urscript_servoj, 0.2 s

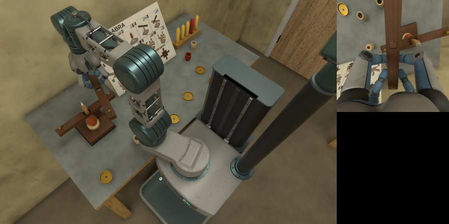R joints 72 13 -4 102 3 82 -26, 134 -463 252, -1 1 -100, 49 -87 -1, 40, tips 0 -29 156, 30 0 157, 0 30 156, -29 0 156. Torso joints 595. Base. Camera 330 137 938, -37 -36 -86, -71 71 1
servoj([1.2568, 0.2211, -0.0664, 1.7879, 0.0467, 1.4263, -0.4615])
rq_move(191)
set_thumb([0.000, -0.029, 0.156])
set_index([0.030, 0.000, 0.157])
set_middle([0.000, 0.030, 0.156])
set_ring([-0.029, 0.000, 0.156])
set_torso([0.595])
set_base([0.000, 0.000, 0.0000])

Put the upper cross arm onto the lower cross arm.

servoj([1.1850, 0.1638, 0.0359, 1.6750, 0.0108, 1.4303, -0.4628])
rq_move(214)
set_thumb([0.000, -0.004, 0.143])
set_index([-0.009, 0.000, 0.134])
set_middle([0.000, -0.007, 0.134])
set_ring([0.008, 0.001, 0.134])
set_base([0.000, 0.000, -0.0003])
